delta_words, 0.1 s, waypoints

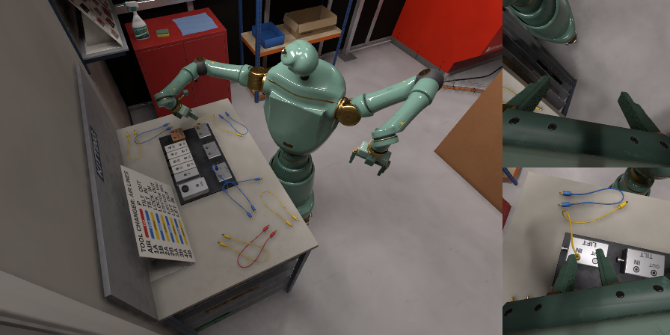R -308 1011 1095, 50 81 30, 71 -18 -68, 31. L 476 902 681, 5 99 13, 86 3 -51, 110. Base. Camera 2020, 0 80 60, 100 0 0

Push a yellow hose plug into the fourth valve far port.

R right 26 up 12 tipnear 8 ccw 8 tipright 5 close 4 L up 1 away 1 tipnear 1 B500500500
